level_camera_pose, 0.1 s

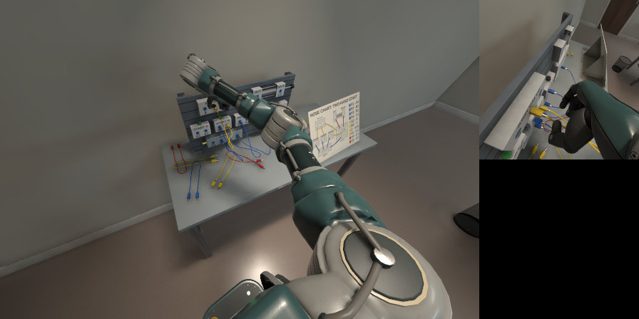R -94 373 642, -23 92 31, 90 9 42, 13, tips 17 27 107, 17 67 108, 7 43 74, -10 40 66, -21 39 60. Base. Head -33 48. Camera 1450, 0 75 67, 100 0 0
R477593410477592531590509542013t500500500i500500500m500500500r500500500l500500500 B500500500 E500500

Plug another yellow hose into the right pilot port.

R477592409476592531590509542013t500499500i500500501r500500499
